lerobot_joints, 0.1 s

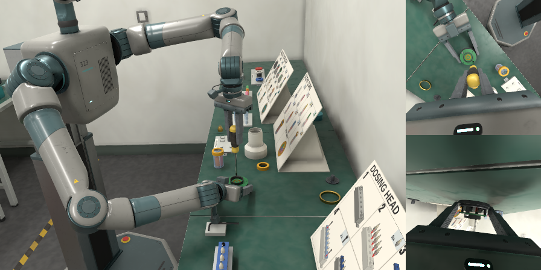R joints 40 28 -63 83 -76 40 -68, 601 47 18, 8 90 -44, -100 9 -1, 91. L joints 98 24 -107 101 95 -76 -36, 591 83 188, 0 1 -100, -94 35 1, 29. Torso joints 769. Base. Camera 963 -1026 780, -37 82 -44, 93 37 -9
{"right_j1.pos": 40.0, "right_j2.pos": 27.6, "right_j3.pos": -63.5, "right_j4.pos": 83.1, "right_j5.pos": -75.5, "right_j6.pos": 40.4, "right_j7.pos": -68.2, "right_grip.pos": 71, "left_j1.pos": 98.3, "left_j2.pos": 24.1, "left_j3.pos": -107.3, "left_j4.pos": 100.7, "left_j5.pos": 94.8, "left_j6.pos": -75.7, "left_j7.pos": -35.6, "left_grip.pos": 22, "t1.pos": 768.9, "forward.pos": 0.0, "left.pos": 0.0, "turn_left.pos": 0.0}

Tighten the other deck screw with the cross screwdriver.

{"right_j1.pos": 40.2, "right_j2.pos": 27.5, "right_j3.pos": -63.5, "right_j4.pos": 82.8, "right_j5.pos": -75.4, "right_j6.pos": 40.8, "right_j7.pos": -68.3, "right_grip.pos": 64, "left_j1.pos": 97.4, "left_j2.pos": 24.3, "left_j3.pos": -107.4, "left_j4.pos": 100.7, "left_j5.pos": 94.1, "left_j6.pos": -74.9, "left_j7.pos": -40.7, "left_grip.pos": 0, "t1.pos": 768.2, "forward.pos": 0.0, "left.pos": 0.0, "turn_left.pos": 0.0}
